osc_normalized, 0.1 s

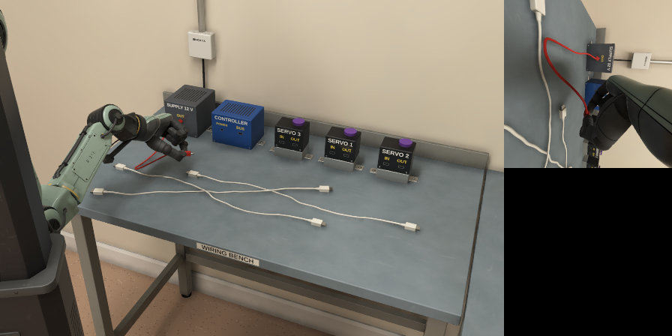R 517 -332 74, -13 -77 -62, 99 -16 0, 0, tips 22 42 129, 25 68 131, 8 54 76, -13 51 67. Base. Camera -805 -337 861, 84 -11 -54, -13 -99 0

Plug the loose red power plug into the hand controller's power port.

[0.051, -0.019, -0.002, -0.005, -0.002, 0.112, 1.00, 0.000, 0.000, 0.000, 0.000, 0.000, 0.000, 0.000, 0.000, 0.000, 0.000, 0.000, 0.000, 0.000, 0.000, 0.000]
